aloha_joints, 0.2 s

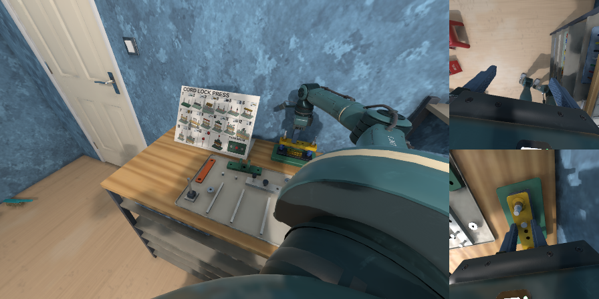R joints 37 82 -34 53 83 -88 -58, 341 -709 935, 0 0 -100, 44 -90 0, 28. L joints 98 75 -79 128 94 -99 63, 365 300 1076, 17 3 -99, 17 -99 0, 110. Torso joints 415. Base. Head -42 38. Camera 93 -58 1355, 58 -53 -62, -67 -74 0
[1.705, 1.305, -1.371, 2.243, 1.648, -1.730, 1.108, 1.00, 0.638, 1.426, -0.592, 0.930, 1.447, -1.543, -1.006, 0.25, 0.415, 0.000, 0.000, 0.000, -0.734, 0.666]

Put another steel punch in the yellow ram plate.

[1.705, 1.306, -1.371, 2.243, 1.648, -1.730, 1.108, 1.00, 0.653, 1.449, -0.581, 0.957, 1.448, -1.577, -0.994, 0.25, 0.415, 0.000, 0.000, 0.000, -0.732, 0.666]
